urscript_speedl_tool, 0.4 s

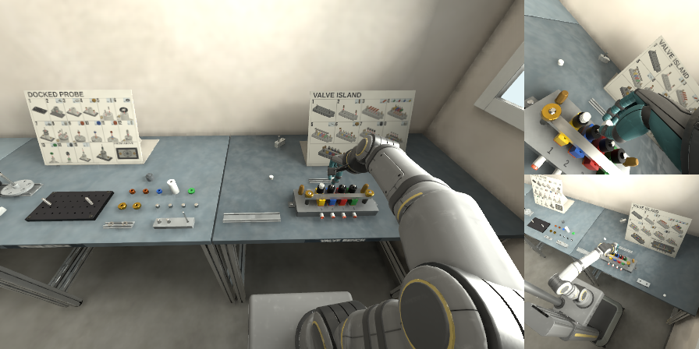R 225 432 428, 0 100 0, -2 0 100, 9, tips 13 28 104, 18 48 106, 3 50 105. Base. Camera 550, 0 69 72, 100 0 0

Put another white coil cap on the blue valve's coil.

speedl(in_tool([0.000, -0.001, 0.000, 0.00, 0.01, 0.00]), a=5)
rq_move(255)
set_thumb([-0.001, -0.003, 0.001])
set_index([0.000, 0.003, 0.002])
set_middle([0.000, 0.000, 0.000])
set_base([0.000, 0.000, 0.000])
